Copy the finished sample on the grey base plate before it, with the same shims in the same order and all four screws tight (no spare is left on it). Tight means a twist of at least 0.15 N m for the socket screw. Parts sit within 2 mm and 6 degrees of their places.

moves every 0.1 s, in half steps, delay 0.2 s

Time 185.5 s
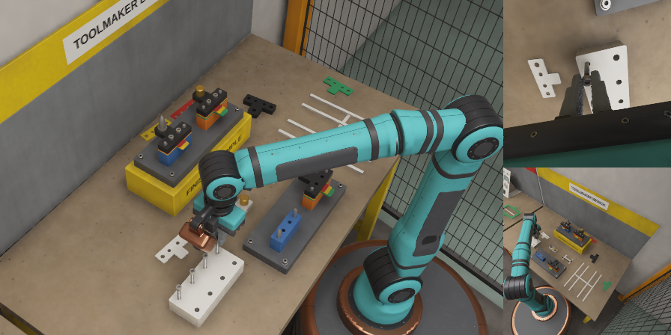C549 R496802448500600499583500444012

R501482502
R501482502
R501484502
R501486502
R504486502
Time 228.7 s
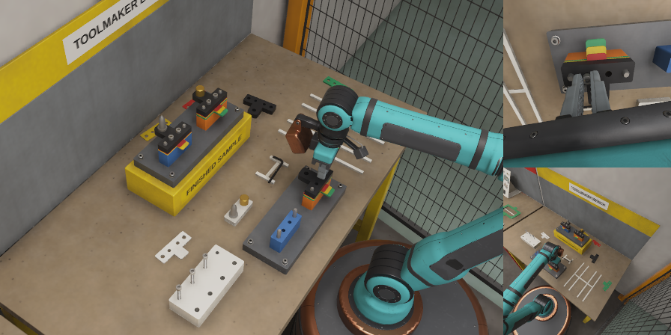C549 R562800500499600499458499409021

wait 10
R498500501
R498502501
hold
hold
hold
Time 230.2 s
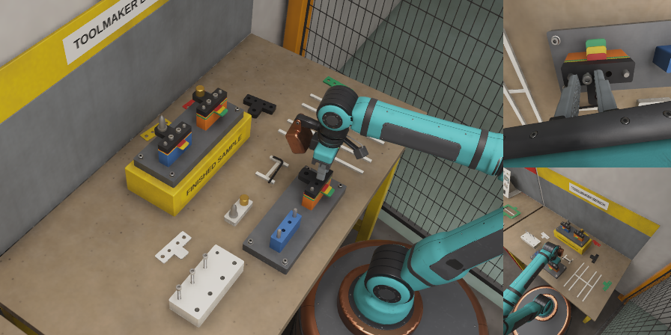C549 R562800500499600499458499409021

R500500500500500500494
hold
R500498500500500500495
hold
R502498499500500500496
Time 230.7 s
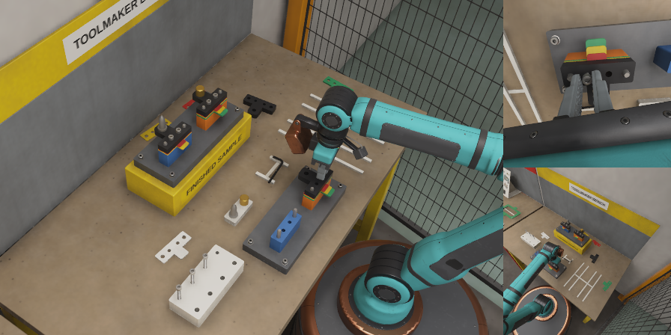C549 R562801500499600499458499409013

hold
R502498499500500500496
hold
R500498500
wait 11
R500498500500506500500
R500498500500518500500
R500498500500530500500
R500498500501536502500
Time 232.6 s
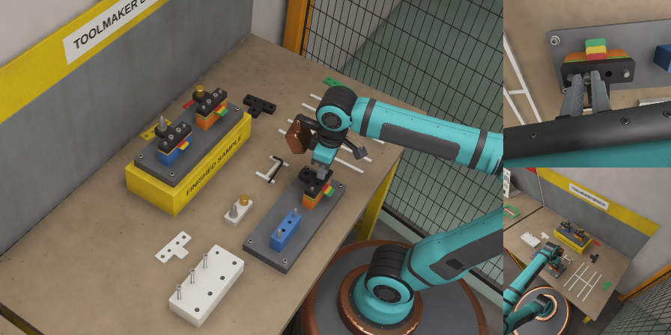C549 R562801500500600499456499410012

R500498500501538502500
R500498500500538500500
R500498500500538500500
R500498500500536500500
R500498500500536500500
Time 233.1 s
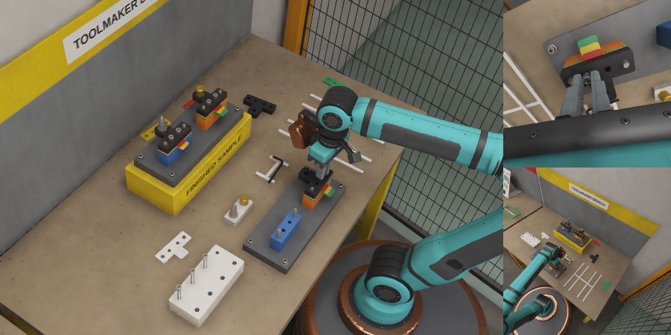C549 R562801500499600500433499426012

R500498500500538500500
R500498500500538500500
R500498500500538500500
R500498500500536500500
R500498500500536500500
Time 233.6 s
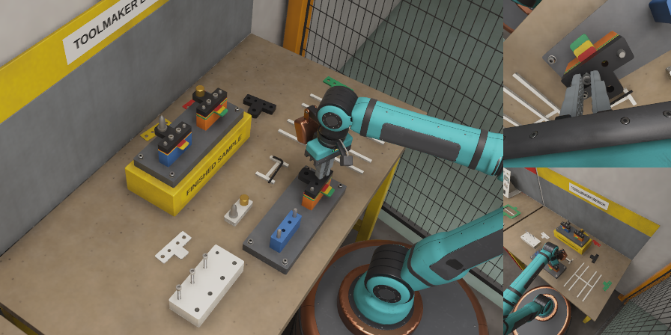C549 R562801500499600500415499448012

R500498500500538500500
R500498500500538500500
R500498500500538500500
R500498500500536500500
R500498500500530500500
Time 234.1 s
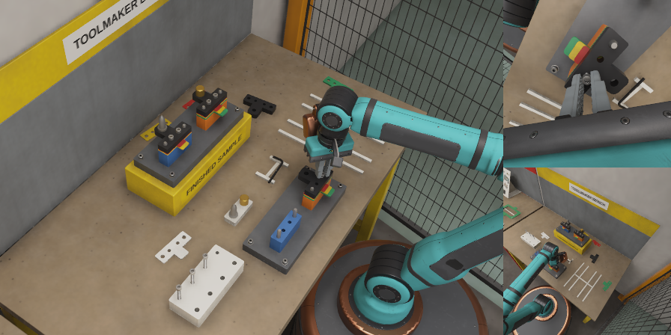C549 R562801500499600500403499475012

hold
hold
hold
hold
R500498500500516500500
R500498500500544500500
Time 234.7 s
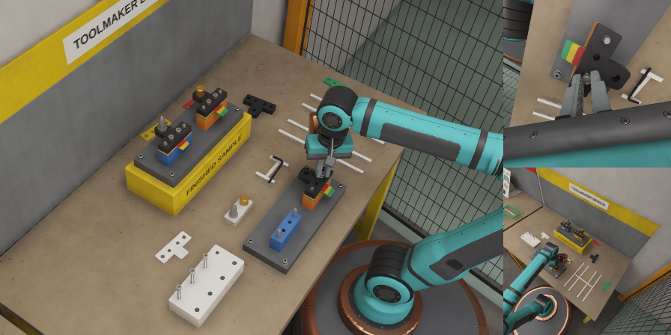C549 R562801500499600500400499490012

R500498500500568500500
R502498500500580500500
R502498500500584500500
R502498500500586498500
R502498499501584497500
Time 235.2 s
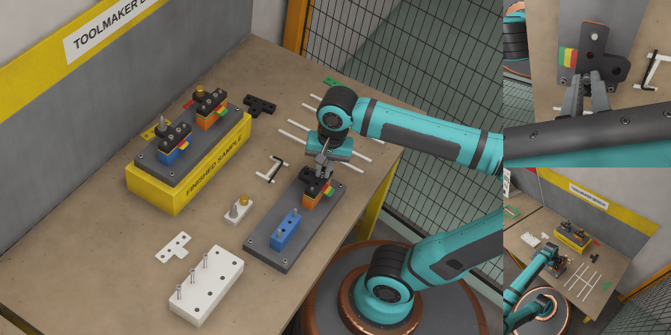C549 R562801500499600500403499525012

R500498500501584497500
R500498500500584500500
R499498499500584500500
R500498500500584500500
R500498500500584500500
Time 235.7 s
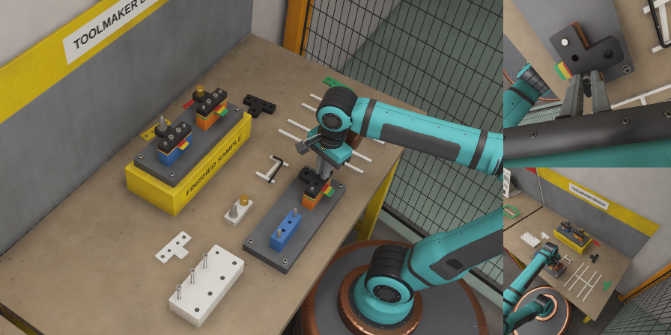C549 R562801500500600501438500579012

R501498498499570502500
R501498498500542500500
hold
hold
hold
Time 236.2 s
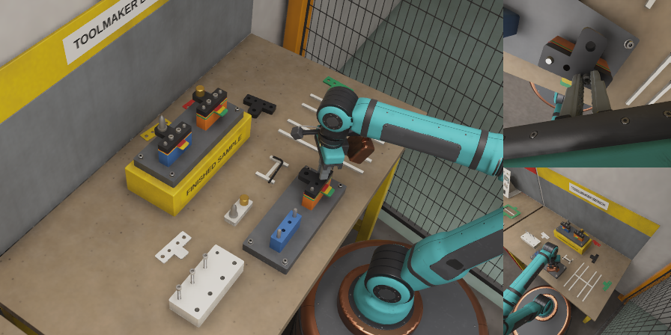C549 R562801500500600501489499599012

hold
R500498500500500500515
R500498500500500500508
hold
hold
hold
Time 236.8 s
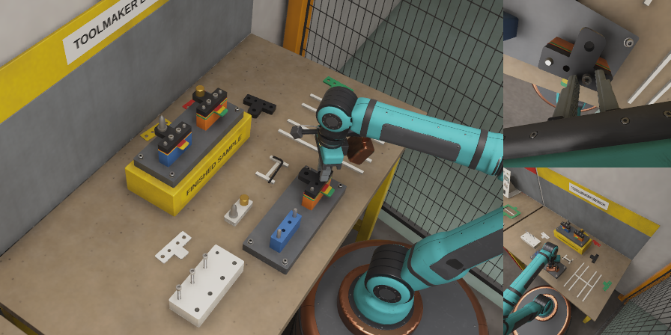C549 R562801500501600501491499600024

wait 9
R500500498500486500500
R500500498500462500500
R500500500500440500500
R502498500500428500500
R500498500500424500500
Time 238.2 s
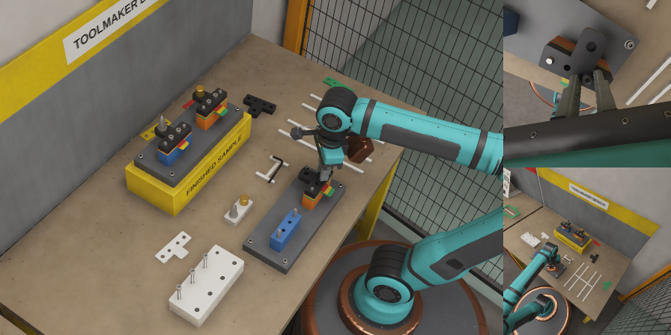C549 R562801500501600501483499598020

R500498500500424500500
R500498500500426500500
R500498500500426500500
R501498499501426501500
R500500500501424502500
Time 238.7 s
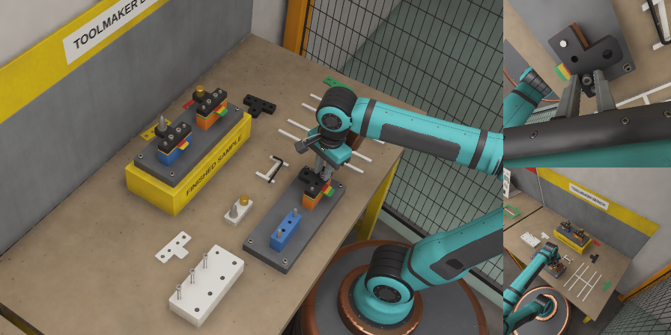C549 R562801500501600501432500573020

R500500500500424500500
R500500500500426500500
R500498500500426500500
R500498500500426500500
R500498502500426500500
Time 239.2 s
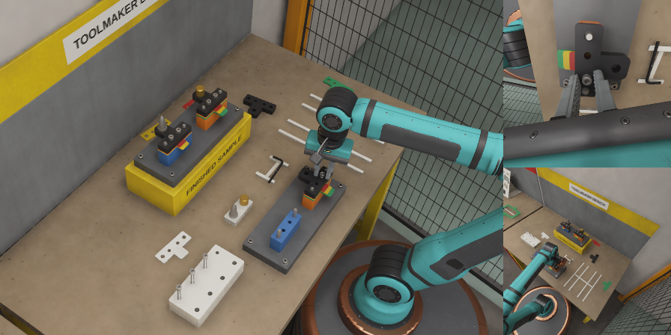C549 R562801500500600501403500524020

R500500500500426500500
R500498500500424502500
R500498498500424502500
R502498501500424500500
R502500501500426500500
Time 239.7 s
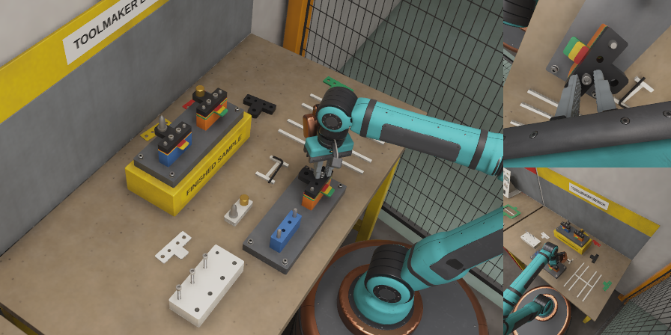C549 R562801500499600501406499467020

R500500500500426500500
R501500498500426500500
R500500500500426500500
R500500500500424500500
R500500500500424500500
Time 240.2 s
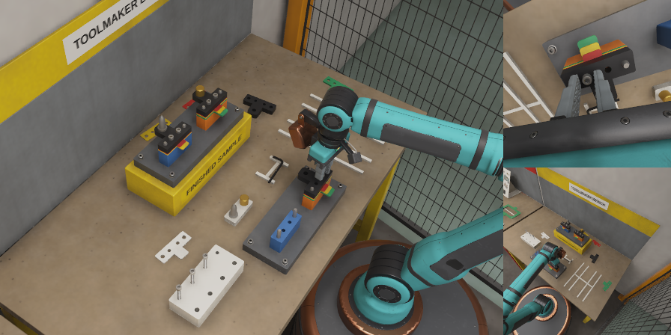C549 R562801500499600500439499421020

R500500500500424500500
R500500500500426500500
R500500500498440500500
R502500500498464500500
hold
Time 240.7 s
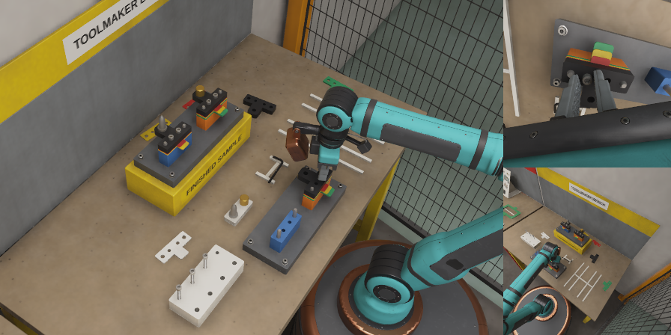C549 R562801500499600500493500400020

hold
R500498500
hold
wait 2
R500498498500500500494
hold
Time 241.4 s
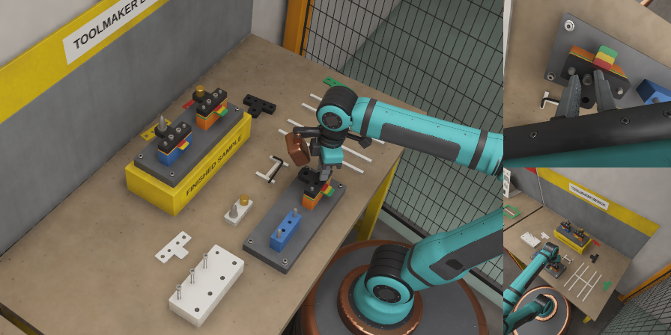C549 R562801500499600499509499400020

R500498500500500500494
R500498500500500500495
hold
hold
R500498500500500500496
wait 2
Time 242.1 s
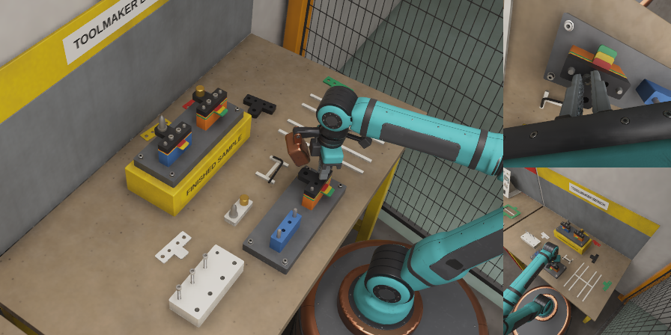C549 R562801500499600499509499400012

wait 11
R500498500500518500500
R500498500502550500500
R500498500502578500500
R500498500500592502500
R500498500500596502500
R500498500500596500500
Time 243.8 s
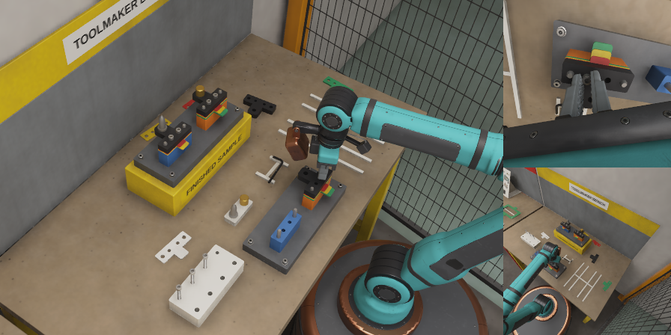C549 R562801500499600500477499403012

R500498500500596500500
R500498500500596500500
R500498500500596500500
R500498500500596500500
R500498500500596500500
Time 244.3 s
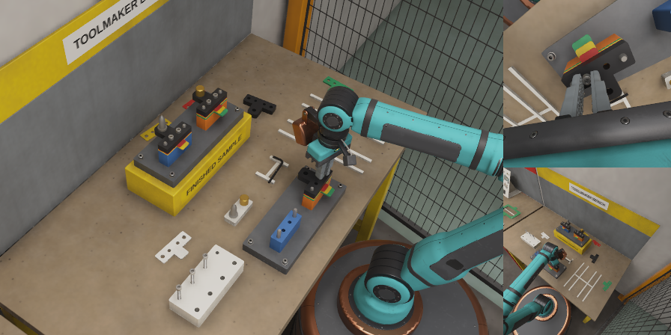C549 R562801500499600500417499444012

R500498500500598500500
R500498500500598500500
R500498500500596498500
R500498500500596498500
R502498500500596500500
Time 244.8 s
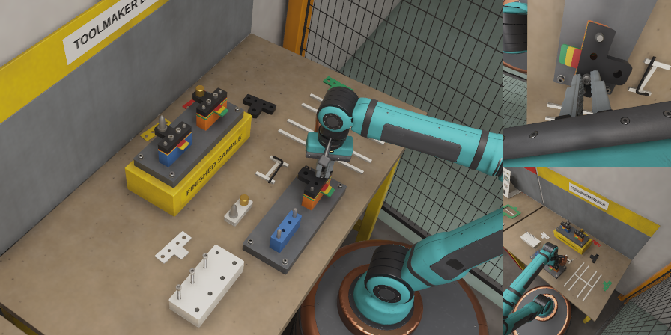C549 R562801500499600501401499515012

R502498499500596500500
R502498499500596500500
R500498500500596500500
R500498500500598500500
R500498500500598500500
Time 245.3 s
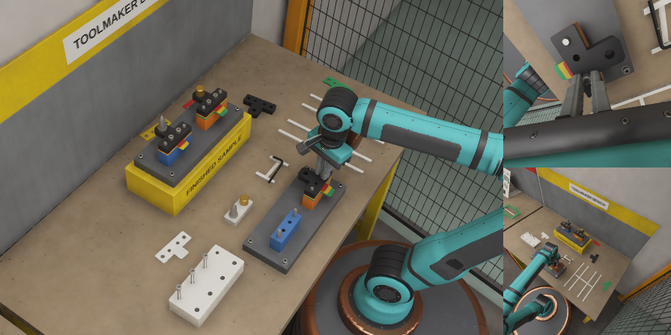C549 R562801500500600501438499578012

R500498500498580499500
R500498500500546500500
R500498500500518500500
hold
hold
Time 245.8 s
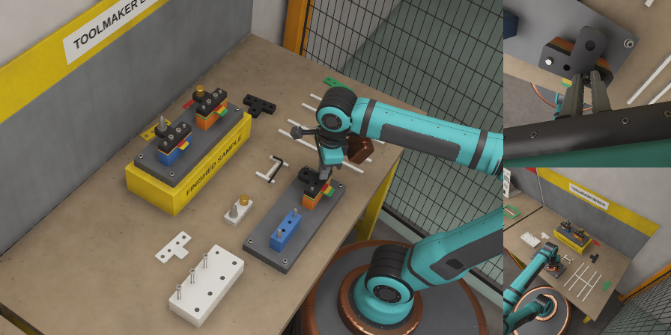C549 R562801500501600501490499600012

hold
R500498500500500500514
R500498500500500500508
hold
hold
hold
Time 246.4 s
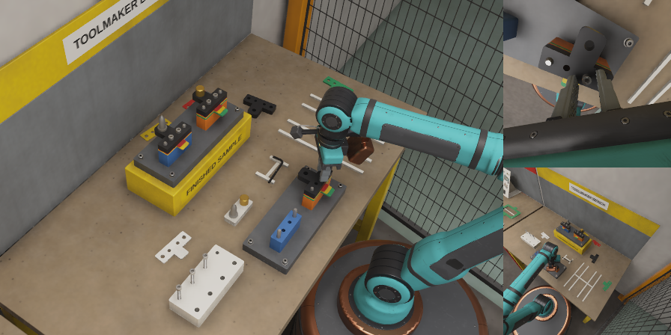C549 R562801500501600501491499600021

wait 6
R500500500500486500500
R500500500500462500500
R500500500500440500500
R502498500500428500500
R502498499500424500500
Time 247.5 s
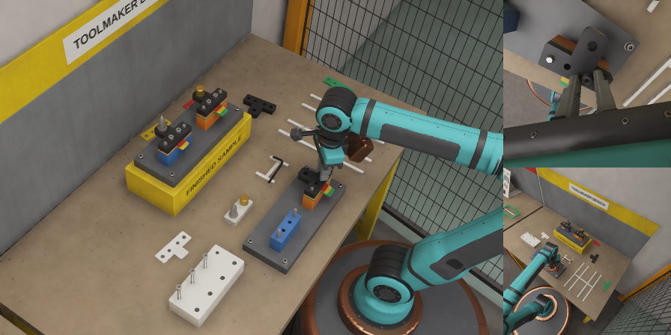C549 R562801500501600501478499598020

R501498498500424500500
R500498500500426500500
R500500500500426500500
R500500500500426500500
R500500500501424502500
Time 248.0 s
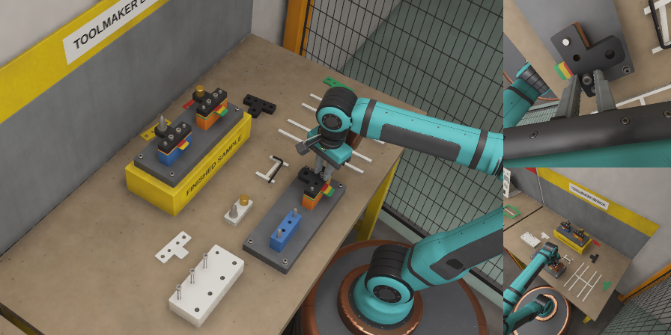C549 R562801500500600501428500570020

R500498500501424502500
R502498499500426500500
R502498499500426500500
R500498500500426500500
R500498500500424500500
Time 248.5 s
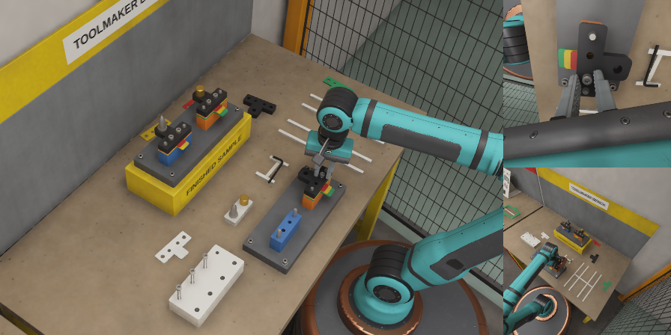C549 R562801500500600501402499519020

R500500500500424500500
R500500500500426500500
R500500500500426502500
R500498500499426502500
R500498500500426500500
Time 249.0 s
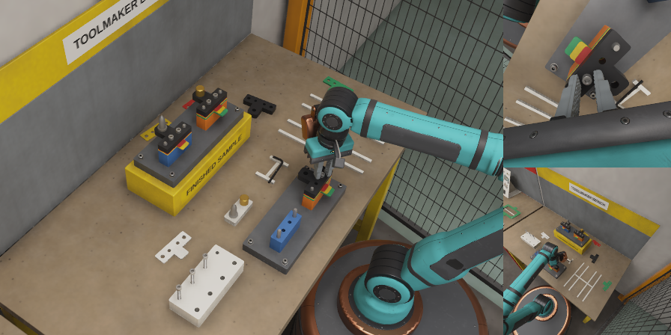C549 R562801500499600501408500462020

R500498500500424500500
R497498500500424500500
R497500500501424501500
R502500499501424502500
R503500498501424502500
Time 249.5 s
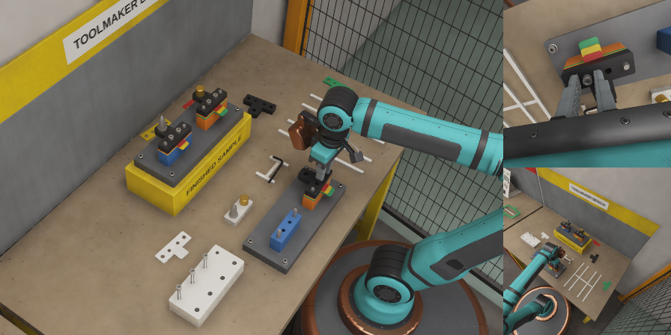C549 R562801500499600500444499417020

R502500499498426501500
R498500501498426501500
R498500500500440500500
R498500500500464500500
hold
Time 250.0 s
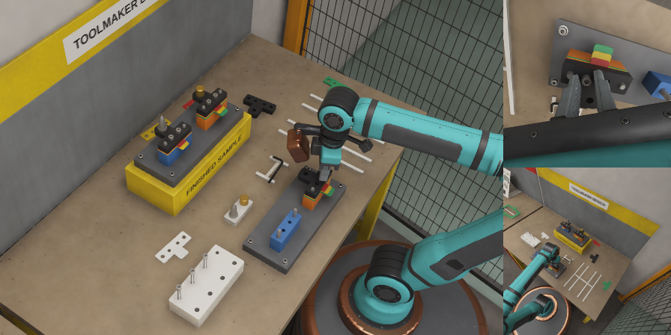C549 R562801500499600499498499400020

R498500500500496500500
hold
hold
R500498502
hold
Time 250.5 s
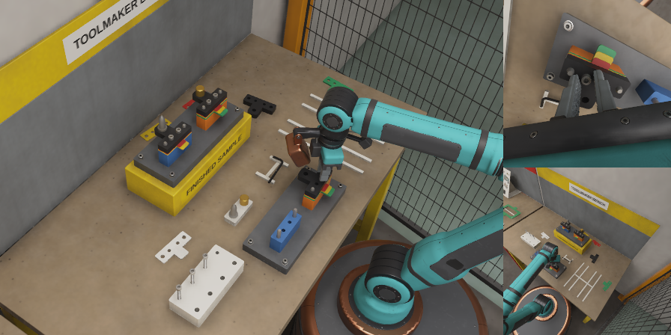C549 R562801500499600499509499400020

hold
hold
R500498498500500500494
hold
R500500500500500500495
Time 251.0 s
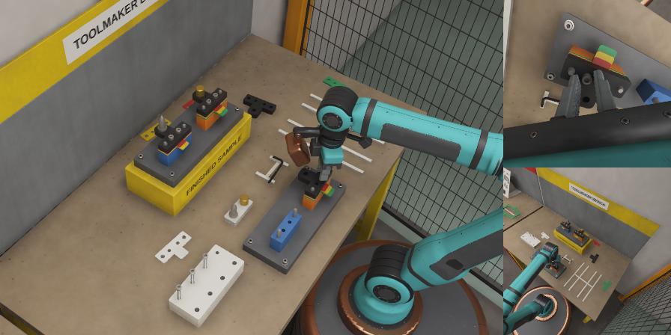C549 R562801500499600499509499400019

hold
hold
R500500500500500500496
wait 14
R500498500500518500500
R500498500500550500500
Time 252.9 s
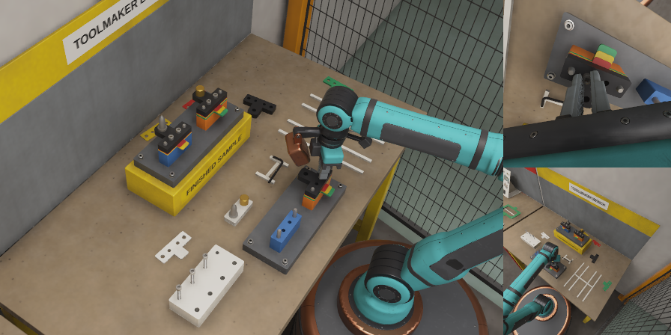C549 R562801500499600499509499400011

R500498500500578500500
R500498500500592500500
R500498500500596500500
R500498500500596500500
R502498499500596500500
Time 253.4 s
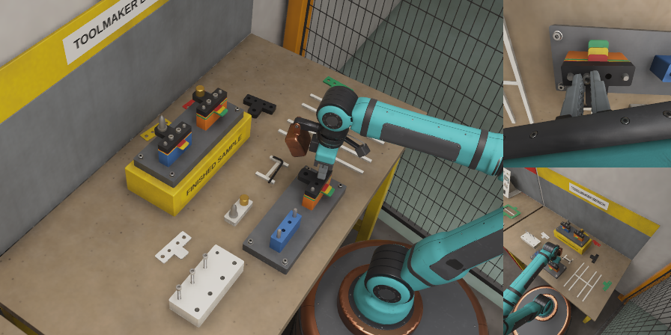C549 R562801500499600500463499407011

R502498499500596500500
R501498499500596500500
R500498500500596500500
R500498500500596500500
R500498500500598500500
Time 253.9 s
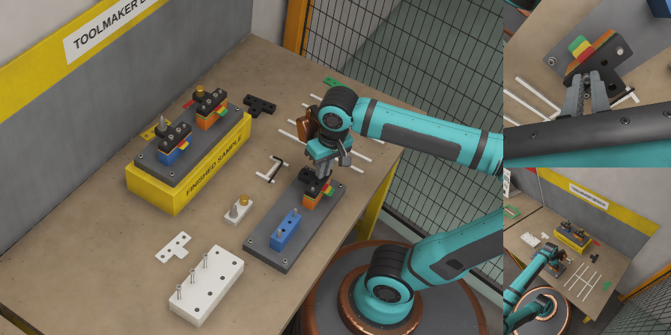C549 R562801500499600500410499457011

R500498500500598500500
R500498500500596500500
R500498500500596500500
R500498500500596500500
R500498500500596500500
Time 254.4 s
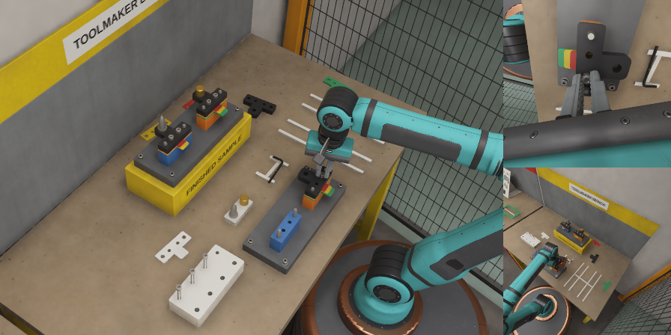C549 R562801500499600501405499530011

R500498500500596500500
R500498500500598500500
R500498500500598500500
R501498498500596500500
R500498500500578500500
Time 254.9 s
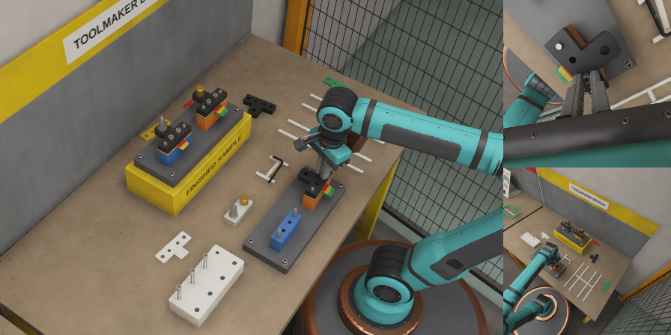C549 R562801500500600501450499587011

R500498500500546500500
hold
hold
hold
R500498500500500500515
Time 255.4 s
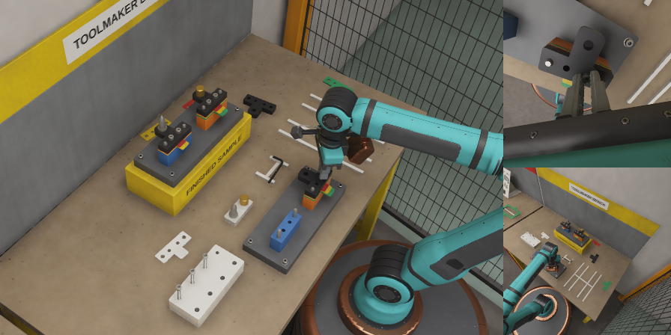C549 R562801500501600501491499600011

R500498500500500500509
hold
hold
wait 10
R500500500500486500500
R500500500500462500500
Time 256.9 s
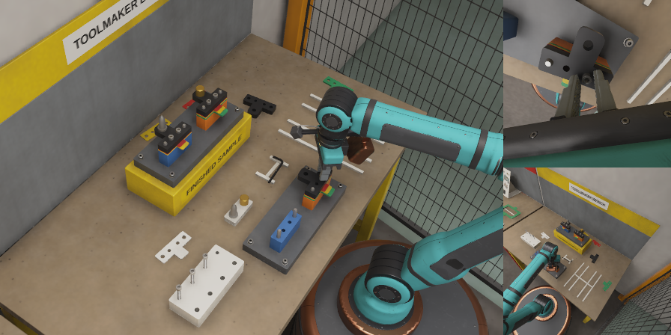C549 R562801500501600501491499600020

R500500500500440500500
R500498500500428500500
R501498498500424500500
R501498498500424500500
R501498498500426500500
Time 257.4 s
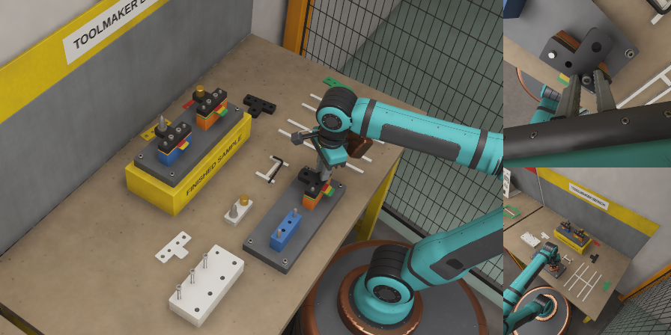C549 R562801500501600501461499592020

R502500501500426500500
R501500501500426500500
R500500500501424502500
R500498500501424502500
R500498500500426500500
